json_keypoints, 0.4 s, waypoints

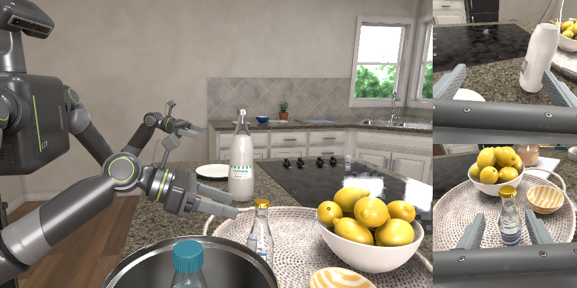R 616 -409 1082, 94 -6 -34, -7 -100 0, 57. L 613 182 1127, 88 -42 -21, -43 -90 0, 110. Camera 519 -894 1308, 15 97 -21, 99 -15 0
{"right": {"points": [503.6, -401.6, 1122.6, 619.1, -370.9, 1082.5, 613.8, -447.7, 1082.2]}, "left": {"points": [506.8, 232.3, 1152.0, 585.2, 123.6, 1126.5, 640.6, 241.3, 1126.7]}}

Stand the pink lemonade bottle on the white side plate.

{"right": {"points": [502.7, -405.5, 1122.7, 618.5, -377.1, 1082.0, 611.9, -453.8, 1082.3]}, "left": {"points": [506.7, 232.3, 1152.1, 585.1, 123.6, 1126.6, 640.5, 241.2, 1126.7]}}
